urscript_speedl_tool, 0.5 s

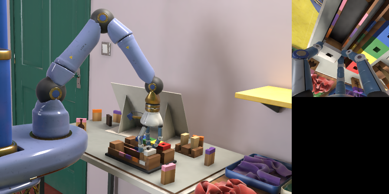R 43 476 1323, -1 100 -1, 65 1 76, 35, tips 0 -56 148, 8 6 148, -8 6 148. Base. Camera 574, 1 20 98, 100 -6 0

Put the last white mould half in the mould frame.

speedl(in_tool([-0.009, 0.000, 0.010, 0.00, 0.00, 0.00]), a=5)
rq_move(219)
set_thumb([0.000, 0.000, 0.000])
set_index([0.000, 0.000, 0.000])
set_middle([0.000, 0.000, 0.000])
set_base([0.000, 0.000, 0.000])
